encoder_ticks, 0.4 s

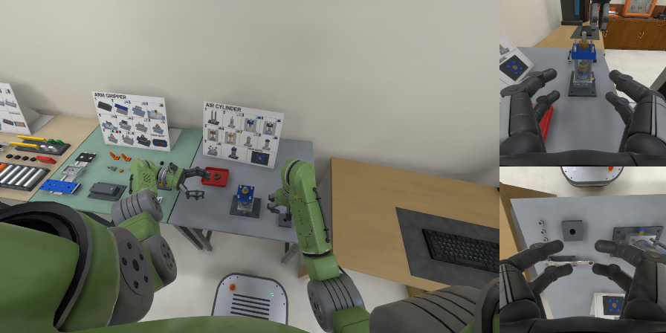R joints -20 -28 63 79 118 150 48, 405 -80 152, 0 1 -100, 0 100 1, 38, tips 18 -31 133, 18 23 131, -18 21 131, -18 -22 131. L joints 39 17 44 9 134 -165 41, 461 258 160, 0 -97 -26, -100 0 0, 72, tips 18 44 147, 18 -44 147, -18 -43 147, -18 44 146. Torso joints 814. Base. Camera 105 12 831, 58 8 -81, 14 -99 0
1825,1735,2762,2942,3395,3756,2595,38,18,-31,133,18,23,131,-18,21,131,-18,-22,131,2487,2239,2546,2146,3571,176,2512,72,18,44,147,18,-44,147,-18,-43,147,-18,44,146,814,0,0,2048

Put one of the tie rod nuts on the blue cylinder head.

1893,1701,2692,3010,3456,3677,2590,24,18,-21,131,18,17,131,-18,17,131,-18,-18,131,2487,2240,2546,2146,3570,176,2511,72,18,44,147,18,-44,147,-18,-44,147,-18,44,147,814,0,0,2048
